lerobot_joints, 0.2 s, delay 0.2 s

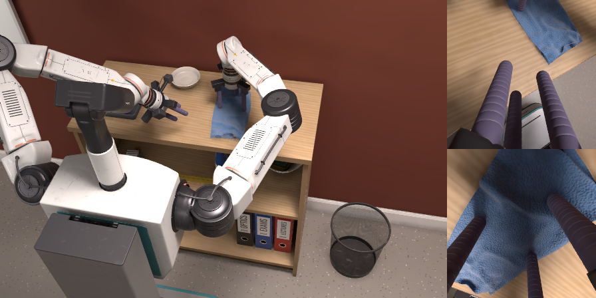R joints 96 24 75 65 71 97 -80, 741 -138 394, 0 0 -100, 100 0 0, 91. L joints 136 33 45 127 -95 -34 -84, 561 13 491, 45 -42 -79, -29 -90 31, 38. Torso joints 704. Camera -610 -492 1731, 63 19 -75, 23 -97 -6
{"right_j1.pos": 96.3, "right_j2.pos": 24.0, "right_j3.pos": 75.3, "right_j4.pos": 65.4, "right_j5.pos": 70.6, "right_j6.pos": 97.4, "right_j7.pos": -79.8, "right_grip.pos": 78, "left_j1.pos": 136.1, "left_j2.pos": 33.4, "left_j3.pos": 45.4, "left_j4.pos": 127.1, "left_j5.pos": -94.6, "left_j6.pos": -33.7, "left_j7.pos": -83.6, "left_grip.pos": 33, "t1.pos": 703.9}

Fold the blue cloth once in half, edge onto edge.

{"right_j1.pos": 98.1, "right_j2.pos": 24.2, "right_j3.pos": 75.3, "right_j4.pos": 65.8, "right_j5.pos": 71.1, "right_j6.pos": 99.0, "right_j7.pos": -80.6, "right_grip.pos": 78, "left_j1.pos": 136.1, "left_j2.pos": 33.4, "left_j3.pos": 45.4, "left_j4.pos": 127.1, "left_j5.pos": -94.6, "left_j6.pos": -33.8, "left_j7.pos": -83.5, "left_grip.pos": 33, "t1.pos": 703.9}
